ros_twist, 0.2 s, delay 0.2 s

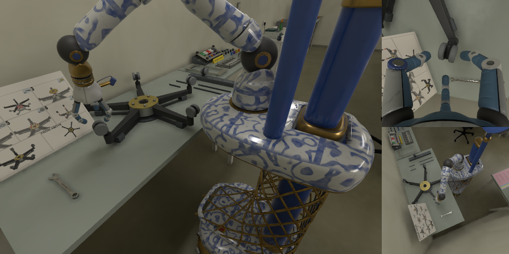R 512 356 951, 28 -10 -95, -73 62 -28, 66, tips 0 -41 146, 36 20 146, -35 21 147. Base. Camera -131 635 1296, 49 -66 -56, -82 -58 -3

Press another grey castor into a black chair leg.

twist: {linear: {x: 0.009, y: -0.001, z: -0.057}, angular: {x: 0.08, y: 0.20, z: -0.13}}
gripper: {position: 0.066}
thumb: {thumb_x: 0.000, thumb_y: 0.000, thumb_z: 0.000}
index: {index_x: 0.000, index_y: 0.000, index_z: 0.000}
middle: {middle_x: 0.000, middle_y: 0.000, middle_z: 0.000}
cmd_vel: {linear: {x: 0.000, y: 0.000}, angular: {z: 0.00}}
